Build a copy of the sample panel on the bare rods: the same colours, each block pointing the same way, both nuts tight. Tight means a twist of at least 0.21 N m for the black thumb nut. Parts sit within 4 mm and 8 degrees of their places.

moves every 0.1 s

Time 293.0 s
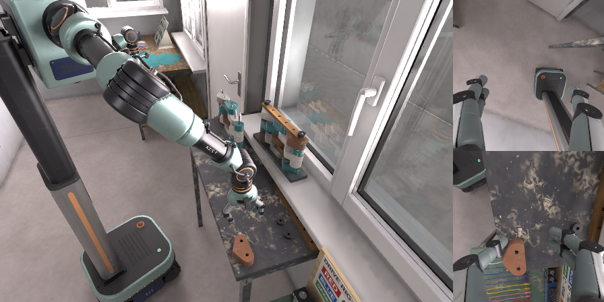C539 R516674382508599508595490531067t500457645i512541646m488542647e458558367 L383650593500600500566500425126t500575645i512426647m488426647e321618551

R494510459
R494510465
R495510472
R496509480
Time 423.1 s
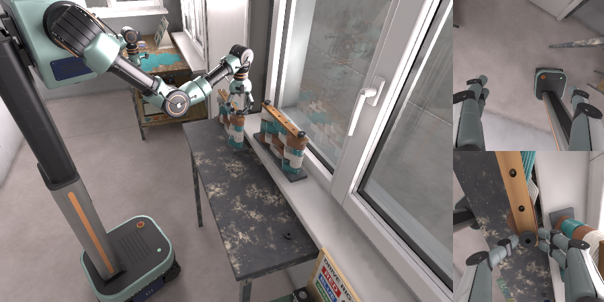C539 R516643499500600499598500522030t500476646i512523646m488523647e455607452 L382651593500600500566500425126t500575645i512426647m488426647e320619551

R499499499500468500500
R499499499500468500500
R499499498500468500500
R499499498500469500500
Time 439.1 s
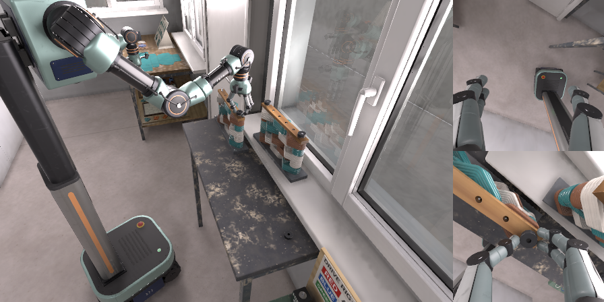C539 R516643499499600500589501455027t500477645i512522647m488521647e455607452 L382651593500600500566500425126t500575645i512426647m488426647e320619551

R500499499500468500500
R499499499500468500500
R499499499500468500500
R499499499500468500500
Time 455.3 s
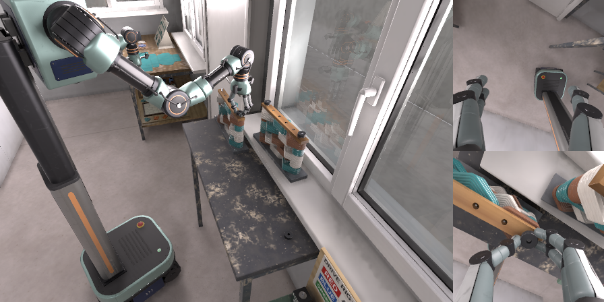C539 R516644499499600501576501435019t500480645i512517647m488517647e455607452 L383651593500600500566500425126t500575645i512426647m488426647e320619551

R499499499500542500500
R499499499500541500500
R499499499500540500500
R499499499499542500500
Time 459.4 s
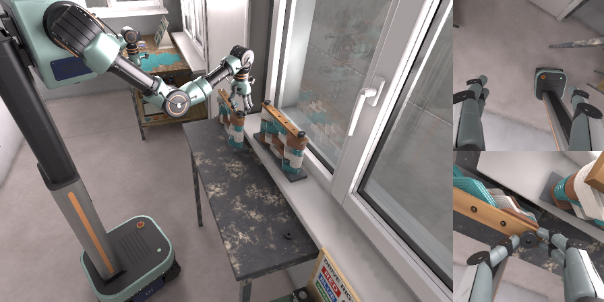C539 R516644499499600500580501440027t500477646i512521647m488521647e455607452 L382651593500600500566500425126t500575645i512426647m488426647e320619551

R499499499501468500500
R499499499500468500500
R499499499500468500500
R499499499500468500500
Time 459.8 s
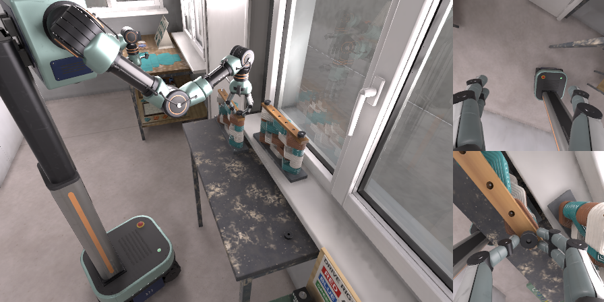C539 R516644499499600500598501482027t500477646i512521647m488521647e456607452 L382651593500600500566500425126t500575645i512426647m488426647e320619551

R500499499500469500500
R500499499500468500500
R499499499500468500500
R499499499500468500500
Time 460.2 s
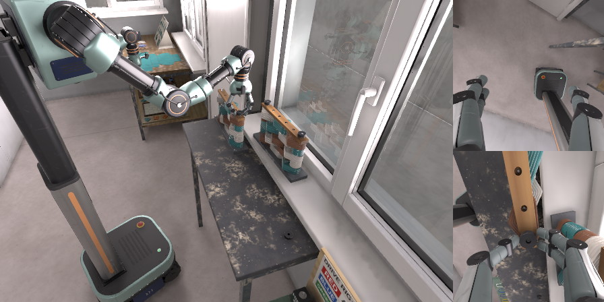C539 R516644499499600500596501529027t500477646i512521647m488521647e456606452 L383651593500600500566500425126t500575645i512426647m488426647e320619551

R499499499501469500500
R499499499501468500500
R499499499500468500500
R499499499500469500500
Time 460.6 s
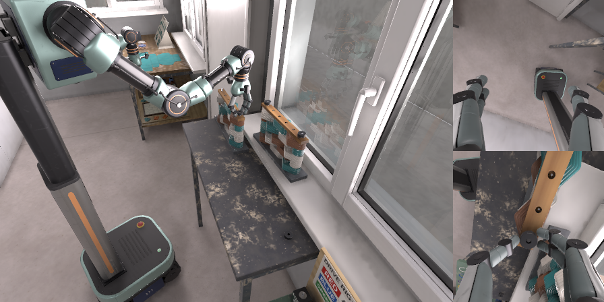C539 R516644499499600500577501564027t500477646i512521647m488521647e456606452 L382651593500600500566500425126t500575645i512426647m488426647e320619551

R499499500500469500500
R499499499500469500500
R499499499500472500500
R500499499500483500500
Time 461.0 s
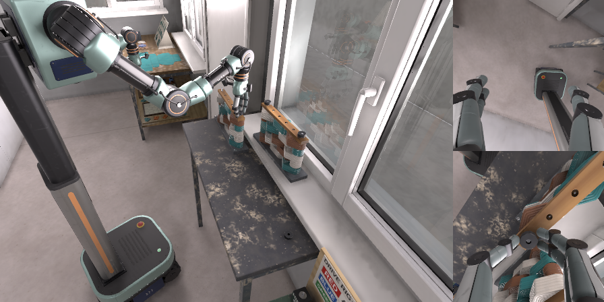C539 R516644499499600499539501592027t500477646i512521647m488521647e456606452 L382651593500600500566500425126t500575645i512426647m488426647e320619551

hold
hold
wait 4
Rt500506500i500494500m500494500
hold
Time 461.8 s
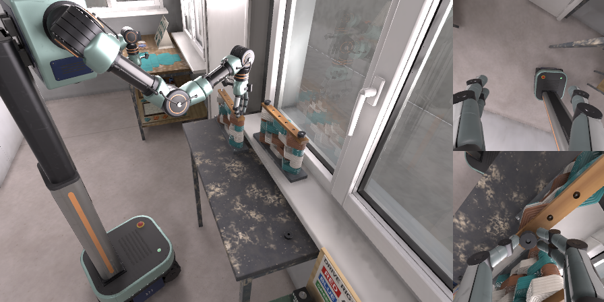C539 R516644499499600499538501593025t500478646i512520647m488520647e456606453 L382651593500600500566500425126t500575645i512426647m488426647e320619551

Rt500501500i500494500m500494500
Rt500500499i500498499
R499499499t500506497i500496498m500496498
Rt500511496i500494497m500494497
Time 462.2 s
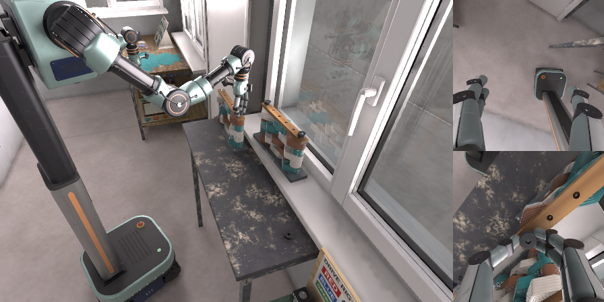C539 R516644499499600499538501593021t500479646i512517647m488516647e456606453 L383651593500600500566500425126t500575645i512426647m488426647e320619551

Rt500514496i500492497m500492497
hold
hold
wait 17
R499498500500505500500
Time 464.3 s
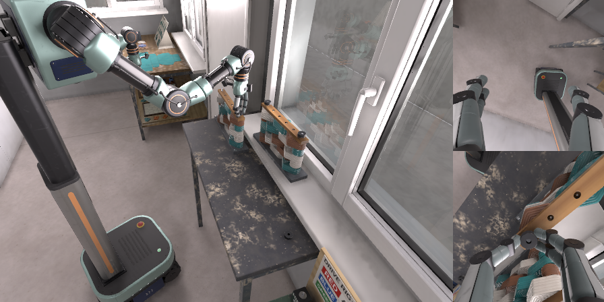C539 R516644499499600499538501593019t500480646i512517647m488517647e456606453 L383651593500600500566500425126t500575645i512426647m488426647e320619551

R499498500500520500500
R499499499500533500500
R499499499500540499500
R499498499500541499500
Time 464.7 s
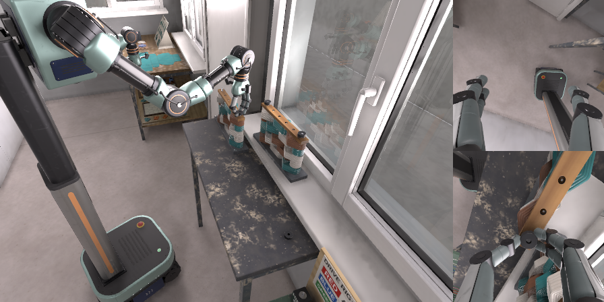C539 R516644499499600499571501571019t500480646i512517647m488517647e456606452 L383651593500600500566500425126t500575645i512426647m488426647e320619551

R499498500500542500500
R499499499500542500500
R499499499500542500500
R499498500500541500500
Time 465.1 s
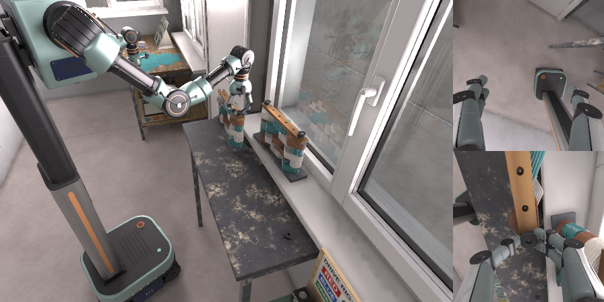C539 R516644499499600500598501517019t500480646i512517647m488517647e456607452 L383651593500600500566500425126t500575645i512426647m488426647e320619551

R499498500500540500500
R499499499500541499500
R499499499500541499500
R499498499500541500500
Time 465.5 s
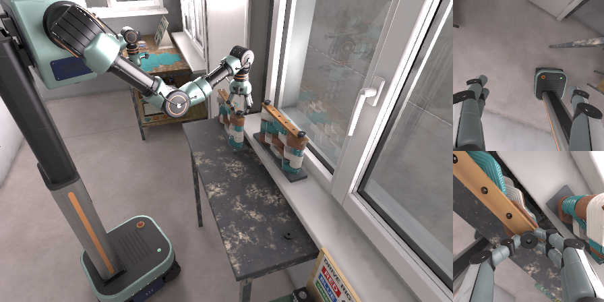C539 R516644499499600500594501466019t500480646i512517647m488517647e455607452 L383651593500600500566500425126t500575645i512426647m488426647e320619551

R499499499500541500500
R499499499500542500500
R499498499500542500500
R499499499500541500500
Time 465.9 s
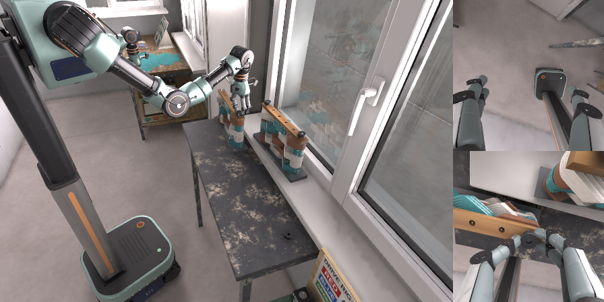C539 R516644500499600501552501415019t500481646i512517647m488517647e455607452 L383651593500600500566500425126t500575645i512426647m488426647e320619551

R499499499500541500500
R499498499500540500500
R499498499500540500500
R499499499500541500500
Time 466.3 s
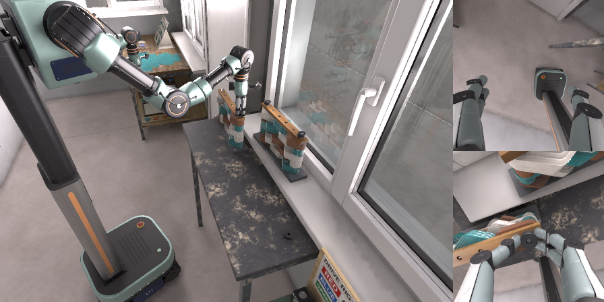C539 R516644500500600501503501400019t500481646i512517647m488517647e455607452 L383651593500600500566500425126t500575645i512426647m488426647e320619551

R499499499500537500500
R499498499500521500500
hold
hold
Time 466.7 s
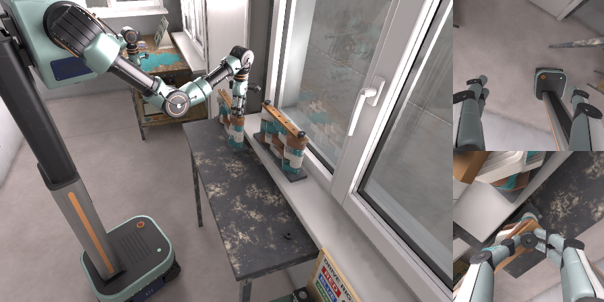C539 R516644500500600501463501407019t500481646i512517647m488517647e455607452 L383651593500600500566500425126t500575645i512426647m488426647e320619551

R499499499t500510496m500492497
Rt500505499i500496499m500497499
Rt500499500i500501500m500501500
Rt500498500i500502500m500502500
Rt500497500i500503500m500503500
Rt500497500i500503500m500503500
hold
Rt500500499i500502500m500502500
hold
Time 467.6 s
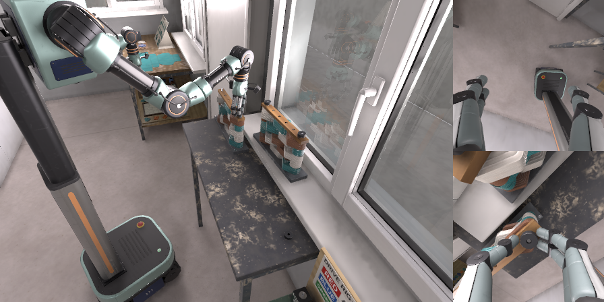C539 R516644500500600501463501407028t500477645i512522647m488522647e455607452 L382651593500600500566500425126t500575645i512426647m488426647e320619551

hold
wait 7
R499499499500497500500
R499499499500485500500
R499499499500473500500
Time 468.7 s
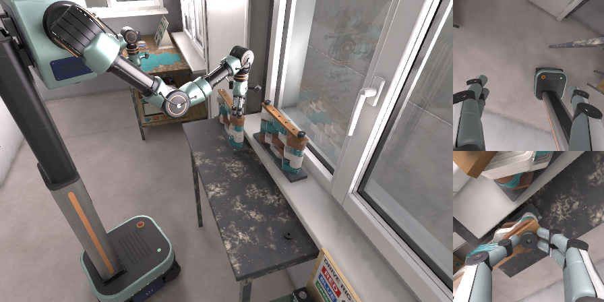C539 R516644500500600501471501404028t500477645i512522647m488522647e455607452 L382651593500600500566500425126t500575645i512426647m488426647e320619551

R499499499500469500500
R499499499500468500500
R499499499501468500500
R499499499501468500500
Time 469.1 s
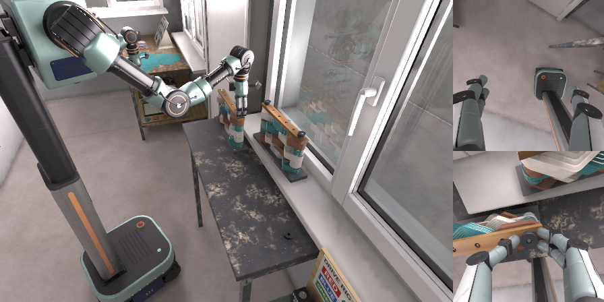C539 R516644500499600501517501402028t500477645i512522647m488522647e455607452 L382651593500600500566500425126t500575645i512426647m488426647e320619551

R500499498500469500500
R500499498500468500500
R499499499500468500500
R499499499500468500500
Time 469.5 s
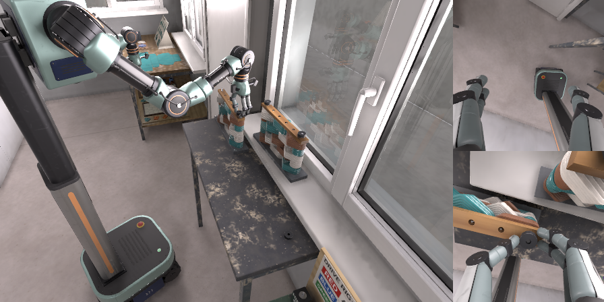C539 R516644499499600500565501424028t500477645i512522647m488522647e456607452 L383651593500600500566500425126t500575645i512426647m488426647e320619551

R499499499500469500500
R499498499500469500500
R499498499500468500500
R499499499501468500500
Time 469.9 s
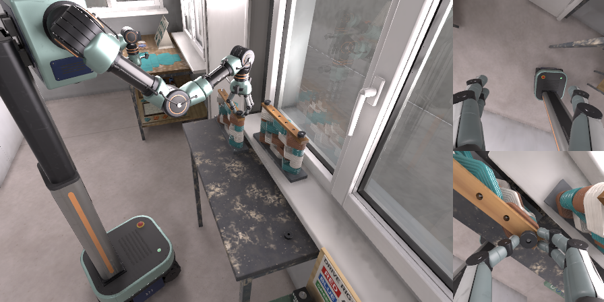C539 R516644499499600500592501460028t500477645i512522647m488522647e456606452 L382651593500600500566500425126t500575645i512426647m488426647e320619551

R499499500501469500500
R499499499500469500500
R499499499500468500500
R500499499500468500500
